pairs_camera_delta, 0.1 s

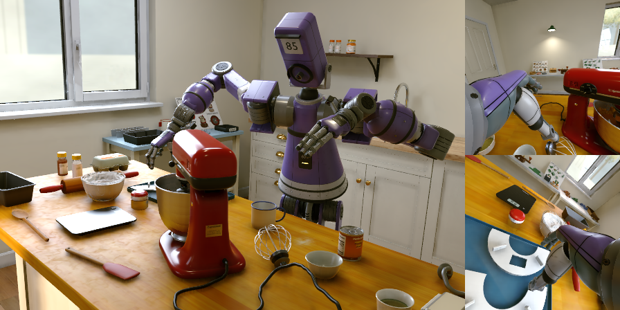R -281 37 1856, -3 97 23, -84 10 -54, 83, tips 15 -2 125, 24 96 126, 6 96 125, -10 40 66. L 195 -11 1241, -64 76 10, 31 14 94, 96, tips 15 12 123, 21 -105 125, 4 -106 126, -12 -107 122. Base. Camera 587, 3 -97 -23

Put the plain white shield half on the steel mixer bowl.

R: position x=+0 y=+0 z=+0 grip=-1 thumb thumb_x=+0 thumb_y=+0 thumb_z=+0 middle middle_x=+0 middle_y=+0 middle_z=+0 ring ring_x=+0 ring_y=+0 ring_z=+0 | L: position x=+0 y=+0 z=+0 thumb thumb_x=+0 thumb_y=+1 thumb_z=+0 index index_x=+0 index_y=-1 index_z=-1 middle middle_x=+0 middle_y=+0 middle_z=+0 ring ring_x=-1 ring_y=+0 ring_z=+0 | base forward=-1 left=+8 turn_left=-0.4
